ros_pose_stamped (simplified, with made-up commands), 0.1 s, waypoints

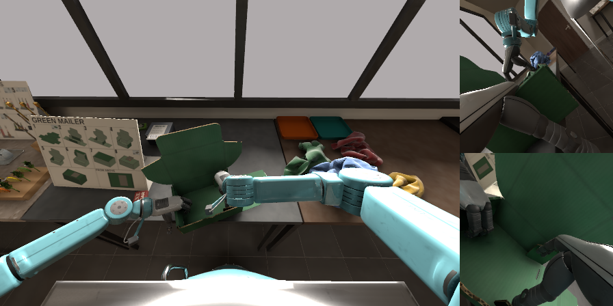R 391 26 915, 0 0 -100, 94 35 0, 96, tips 19 -7 123, 21 104 125, 4 108 125. L 340 164 860, 15 -38 -91, -34 85 -40, 59, tips 61 32 105, 20 -42 115, 5 -43 114. Base. Head 0 49. Camera 117 -1 1453, 66 0 -75, 0 -100 0
right_pose: {position: {x: 0.3906, y: 0.0256, z: 0.9148}, orientation: {x: 0.571, y: 0.821, z: 0.001, w: 0.001}}
right_gripper: {position: 0.0960}
right_thumb: {thumb_x: 0.0186, thumb_y: -0.0069, thumb_z: 0.1231}
right_index: {index_x: 0.0210, index_y: 0.1039, index_z: 0.1248}
right_middle: {middle_x: 0.0036, middle_y: 0.1080, middle_z: 0.1254}
left_pose: {position: {x: 0.3399, y: 0.1639, z: 0.8602}, orientation: {x: -0.187, y: 0.960, z: -0.203, w: 0.039}}
left_gripper: {position: 0.0589}
left_thumb: {thumb_x: 0.0608, thumb_y: 0.0318, thumb_z: 0.1046}
left_index: {index_x: 0.0201, index_y: -0.0416, index_z: 0.1154}
left_middle: {middle_x: 0.0050, middle_y: -0.0426, middle_z: 0.1139}
base: {forward: 0.0000, left: 0.0000, turn_left: 0.000}
head: {pan: 0.002, tilt: 0.850}

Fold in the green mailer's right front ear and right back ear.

right_pose: {position: {x: 0.3866, y: 0.0236, z: 0.9148}, orientation: {x: 0.567, y: 0.824, z: 0.001, w: 0.000}}
right_thumb: {thumb_x: 0.0165, thumb_y: -0.0079, thumb_z: 0.1226}
right_index: {index_x: 0.0212, index_y: 0.1059, index_z: 0.1247}
right_middle: {middle_x: 0.0043, middle_y: 0.1076, middle_z: 0.1248}
left_pose: {position: {x: 0.3376, y: 0.1655, z: 0.8503}, orientation: {x: -0.186, y: 0.961, z: -0.202, w: 0.039}}
left_gripper: {position: 0.0604}
left_thumb: {thumb_x: 0.0601, thumb_y: 0.0324, thumb_z: 0.1045}
left_index: {index_x: 0.0202, index_y: -0.0424, index_z: 0.1167}
left_middle: {middle_x: 0.0049, middle_y: -0.0412, middle_z: 0.1147}
base: {forward: 0.0002, left: 0.0000, turn_left: 0.000}
head: {pan: 0.004, tilt: 0.849}
